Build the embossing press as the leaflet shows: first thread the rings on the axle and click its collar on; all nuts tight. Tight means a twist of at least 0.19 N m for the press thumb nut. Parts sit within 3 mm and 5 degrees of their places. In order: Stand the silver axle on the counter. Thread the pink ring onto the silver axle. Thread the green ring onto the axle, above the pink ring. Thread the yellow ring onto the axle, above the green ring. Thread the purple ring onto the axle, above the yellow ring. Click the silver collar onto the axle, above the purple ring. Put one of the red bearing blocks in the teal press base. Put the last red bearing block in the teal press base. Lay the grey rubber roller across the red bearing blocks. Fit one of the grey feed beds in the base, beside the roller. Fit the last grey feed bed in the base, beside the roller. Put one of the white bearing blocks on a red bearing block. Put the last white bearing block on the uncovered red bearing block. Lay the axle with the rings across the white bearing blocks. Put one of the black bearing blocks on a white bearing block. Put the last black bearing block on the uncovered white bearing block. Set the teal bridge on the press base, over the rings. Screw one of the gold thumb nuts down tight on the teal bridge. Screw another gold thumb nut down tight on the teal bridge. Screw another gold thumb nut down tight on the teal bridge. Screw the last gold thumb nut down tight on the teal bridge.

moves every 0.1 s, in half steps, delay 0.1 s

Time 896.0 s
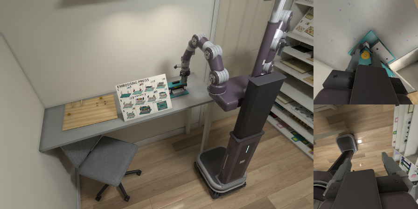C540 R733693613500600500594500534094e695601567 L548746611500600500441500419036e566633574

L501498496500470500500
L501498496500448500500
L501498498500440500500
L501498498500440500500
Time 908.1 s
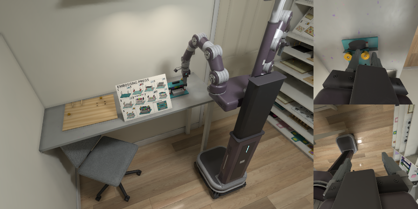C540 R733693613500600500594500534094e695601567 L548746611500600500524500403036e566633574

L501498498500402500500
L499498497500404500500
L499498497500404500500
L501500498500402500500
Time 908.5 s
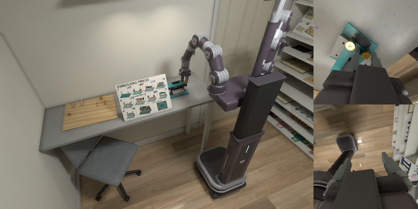C540 R733693613500600500594500534094e695601567 L548746611500600500584500445036e566633574

L501500498500402500500
L499498497500402500500
L499498497502408501500
L501498498502424501500
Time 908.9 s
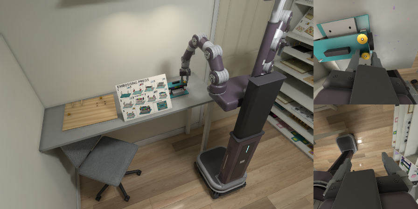C540 R733693613500600500594500534094e695601567 L548746611499600500599501516036e566633574

L501498496501446498500
L501498498501472498500
L499500497500490500500
hold
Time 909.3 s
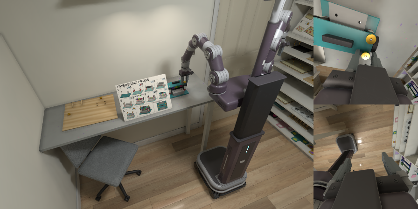C540 R733693613500600500594500534094e695601567 L548746611500600500591500541036e566633574

hold
L501498498500502500464
hold
hold
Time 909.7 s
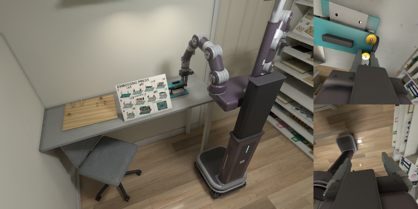C540 R733693613500600500594500534094e695601567 L548746611500600500591500541023e566633574

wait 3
L499498497500504500500
L499498497500508500500
L499498497500510500500
L499498497500512500500
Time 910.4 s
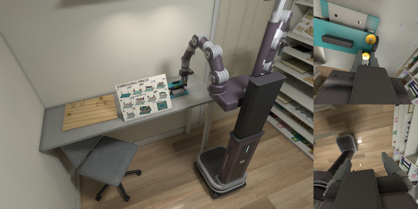C540 R733693613500600500594500534094e695601567 L548746611500600500593500538023e566633574

hold
L499498497500506500500
L499498497500506500500
L499498497500506500500
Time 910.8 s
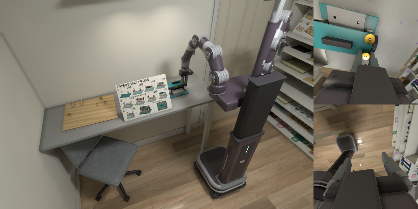C540 R733693613500600500594500534094e695601567 L548746611500600500594500534023e566633574

L499498497502506501500
L499498497500498500500
hold
hold
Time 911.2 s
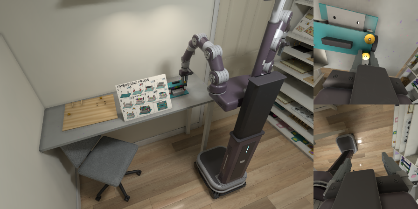C540 R733693613500600500594500534094e695601567 L548746611500600499594500534023e566633574

hold
hold
L499498497500502500514
hold
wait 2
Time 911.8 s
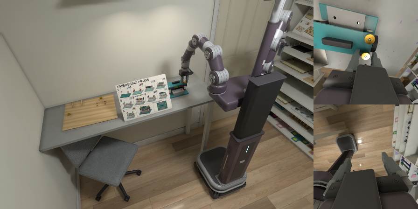C540 R733693613500600500594500534094e695601567 L548746611500600499594500533037e566633574

L501498496
L501494496
L501486498
L499480497
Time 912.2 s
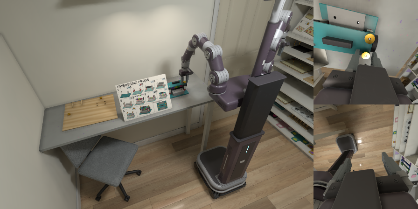C540 R733693613500600500594500534094e695601567 L548745611500600499594500533037e566632573

L499470497
L499458497
L501462498
L501482496
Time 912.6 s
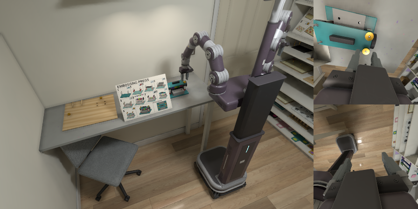C540 R733693613500600500594500534094e695601567 L548738611500600500594500533037e567627570

hold
hold
L501484485500492500505
L501466471502486501500
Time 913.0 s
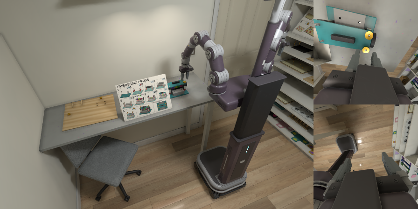C540 R733693614501600500594500534094e695601567 L548736610500600499593500536037e568626569

L502452454502480501500
L502444444501474498506
L496454434499470497500
L492470428498470499500
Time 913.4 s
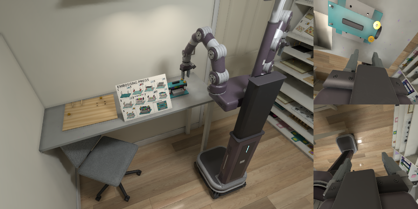C540 R733693613500600500594500533094e695601567 L548726598500600501585500552043e570616558

L489482423498470499500
L489486418498470499500
L487488416498470499500
L487488416500470500505
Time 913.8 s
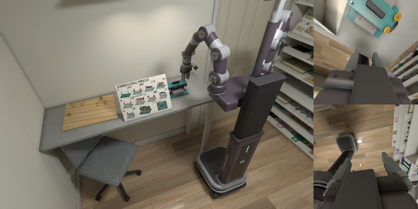C540 R733693613500600500594500534094e695601567 L546722581500600501571499570043e571610547

L487488416498468499500
L487488418498468499500
L489490418497470501500
L490492421497472501500
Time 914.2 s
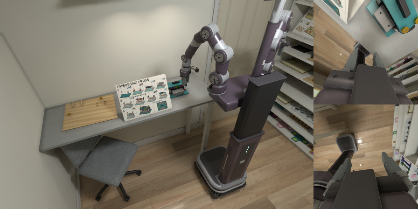C540 R733693613500600500594500534094e695601567 L543720564500600501553499585048e573606536

Re500502500 L492492441498478499500e502486475
L493494462498486499503
L495498482
L497500495497498501496
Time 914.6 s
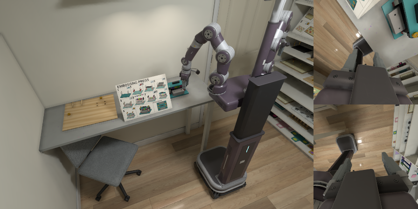C540 R733693613500600500594500534094e695601567 L542719555500600501543499590051e574604532

hold
hold
hold
hold
B500501500
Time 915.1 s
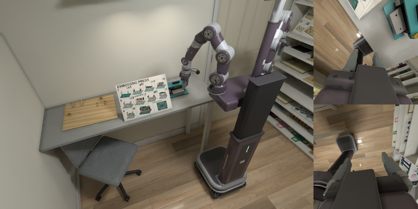C540 R733693613500600500594500534094e695601567 L542719555500600500543500590046e574604532

B501506500
B501512500
B502518500
L493502496501500498500 B502524500
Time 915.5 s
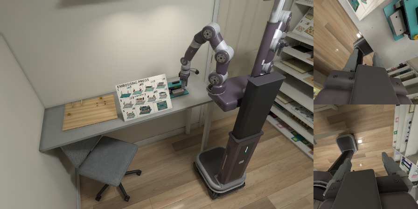C540 R729693612500600500594500534094e690601566 L538719554499600500543500590046e569604531

B503530500
B503536500
B504541500
B505546501
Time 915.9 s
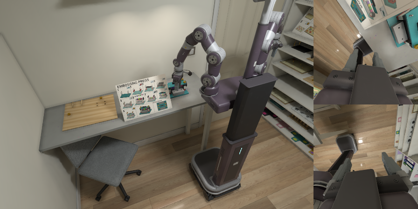C540 R714693608500600500594500534094e675601562 L523719550500600500543500590046e554604527

L496500499 B505551501
B505555500
B506558500
B506563501
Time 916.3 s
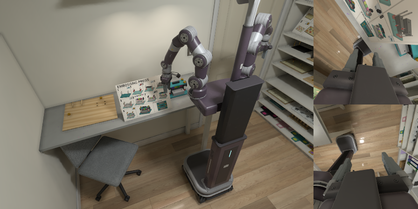C540 R690693603500600500594500534094e652601556 L499719544500600500542500591046e530604521

B506566501
B507568500
B507569500
B507570500
